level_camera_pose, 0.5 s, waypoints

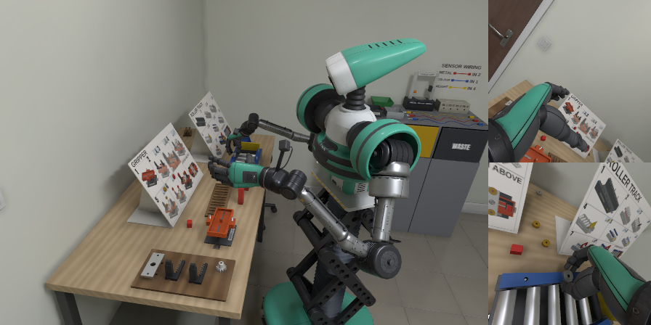R -28 763 1542, 2 100 0, -77 1 63, 24, tips 15 28 124, 24 67 125, 5 67 125, -10 43 56, -22 42 51. L -26 460 896, -36 10 93, 93 2 36, 96, tips 15 12 123, 21 -106 124, 4 -106 125, -13 -107 122, -28 -104 102. Base. Camera 1686, 1 47 88, 100 -3 0
R493691635502600500423501563024t500500500i500500500m500500500r500500500l500500500 L493615474464510593593502536096t500500500i500500500m500500500r500500500l500500500 B500500500

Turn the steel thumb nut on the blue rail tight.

R493691636500600500409501460035t499494500i500504500m500505500r500498508l500498506
